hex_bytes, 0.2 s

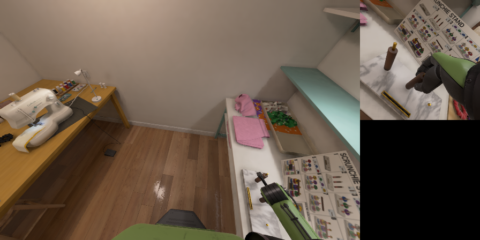R 457 720 113, -1 100 0, 100 1 2, 17, tips 14 29 124, 24 62 125, 6 60 124, -10 43 56. Base. Head 5 48. Camera 1584, 0 74 67, 100 0 0

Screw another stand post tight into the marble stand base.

7FF7FC8038088029C0F86800800800800800800800800800800800800800800800800800
